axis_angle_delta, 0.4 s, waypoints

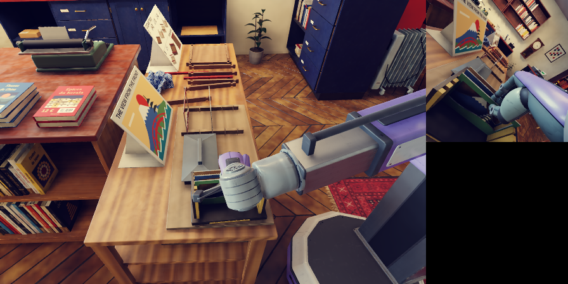R 631 -136 146, -15 -22 -96, -16 -96 24, 6, tips 15 36 122, 21 57 122, 5 58 122, -13 57 119, -28 55 107. Base. Camera 781 266 680, -19 -71 -68, -96 27 -1

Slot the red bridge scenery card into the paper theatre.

position: 0.3 -0.8 4.6; rotation: 0.02 0.05 1.00 2.0; gripper: 1.4; thumb: 0.0 -0.3 0.0; index: 0.0 0.5 0.1; middle: 0.0 0.4 0.1; ring: 0.0 0.5 0.0; little: 0.1 0.8 0.0
base: 0.0 0.0 0.0
